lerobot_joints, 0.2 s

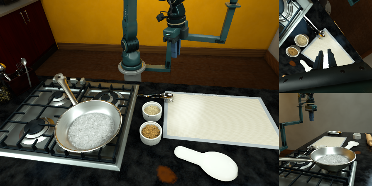R joints -36 4 100 -19 73 -5, 276 250 1157, -4 9 -100, -86 50 8, 15. Camera 949 204 1513, -75 -13 -65, -14 99 -3
{"j1.pos": -35.9, "j2.pos": 4.4, "j3.pos": 100.1, "j4.pos": -19.3, "j5.pos": 73.2, "j6.pos": -5.3, "grip.pos": 13}

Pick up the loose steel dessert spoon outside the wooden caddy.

{"j1.pos": -31.8, "j2.pos": 3.1, "j3.pos": 104.9, "j4.pos": -23.1, "j5.pos": 69.3, "j6.pos": -15.3, "grip.pos": 13}
